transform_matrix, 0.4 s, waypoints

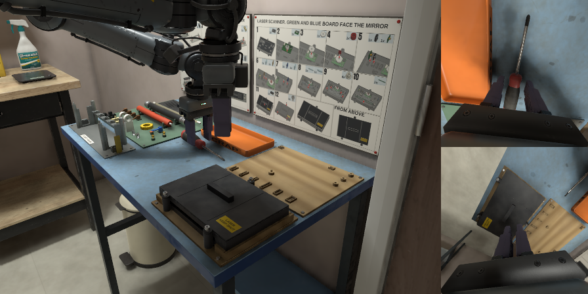R 205 -235 166, 0 0 -100, 71 70 0, 12. L 334 36 26, 0 6 -100, -100 5 0, 44. Base. Camera -147 -679 385, 56 72 -41, 78 -62 -3
right matrix: -0.703 0.711 0.001 0.205 0.711 0.703 0.003 -0.235 0.002 0.003 -1.000 0.166; gripper: 0.012
left matrix: -0.053 -0.999 0.001 0.334 -0.996 0.053 0.065 0.036 -0.064 0.003 -0.998 0.026; gripper: 0.044
base: 0.000 0.000 0.000

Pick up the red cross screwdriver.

right matrix: -0.703 0.711 0.000 0.205 0.711 0.703 0.003 -0.235 0.002 0.002 -1.000 0.166
left matrix: -0.053 -0.999 0.007 0.333 -0.997 0.053 0.058 0.035 -0.058 -0.004 -0.998 0.008
